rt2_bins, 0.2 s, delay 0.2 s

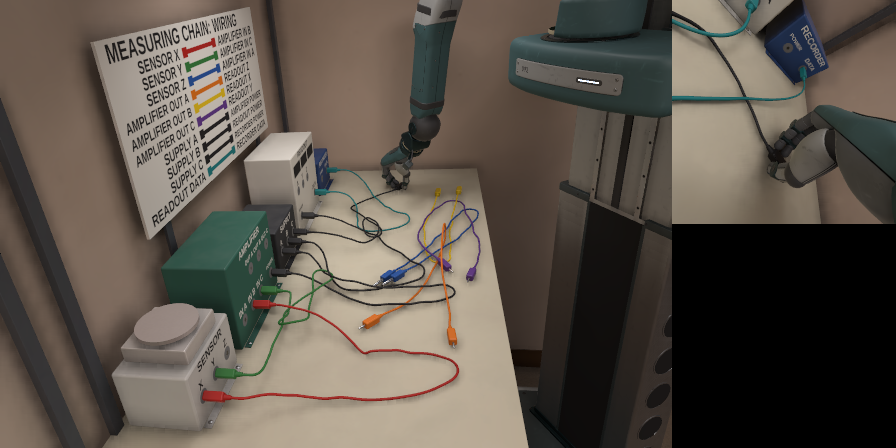R 119 -567 16, -26 -17 -95, 46 -89 4, 18, tips 16 31 124, 22 65 125, 7 63 125. Base. Camera 711 651 567, -28 -86 -44, -93 35 -9

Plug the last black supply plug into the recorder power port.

0 128 128 128 127 128 129 225 128 131 128 128 126 128 128 126 128 128 128 128
